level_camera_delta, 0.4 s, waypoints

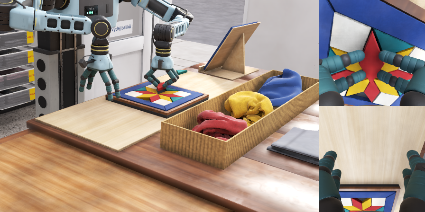R -178 493 1492, 0 100 0, -82 0 58, 112, tips 19 -66 131, 19 66 131, -19 66 131, -19 -66 131. L 35 551 1752, 0 100 0, 97 0 -24, 18, tips 19 17 109, 19 -18 110, -19 -17 110, -19 16 109. Base. Camera 594, 2 34 94, 100 -5 0

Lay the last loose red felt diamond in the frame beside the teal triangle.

R500500500t500500500i500500500m500500500r500500500 L500502500499500500485t500495498i500507495m500508495r500493495 B500500500
